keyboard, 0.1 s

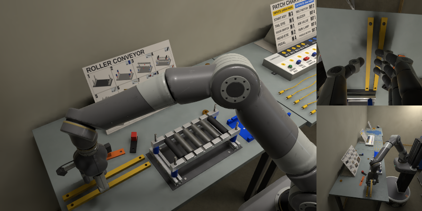R -213 761 463, -1 100 2, -54 -2 84, 27, tips 0 -26 176, 30 24 178, 0 24 178, -30 24 178. Base. Camera 1635, -1 67 74, 100 1 0

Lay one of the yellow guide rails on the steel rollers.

> f2
